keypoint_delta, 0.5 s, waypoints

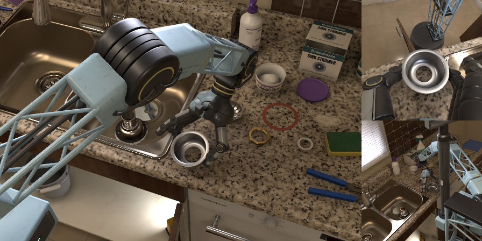R -2 1058 716, -42 77 -48, -75 0 66, 89, tips 0 -50 176, 30 105 171, 0 62 178, -30 108 170. Camera 2028, -3 79 61, 100 4 0

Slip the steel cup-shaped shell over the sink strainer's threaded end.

R477466474542544572565544553t500503500i500500500m500494500r500506496
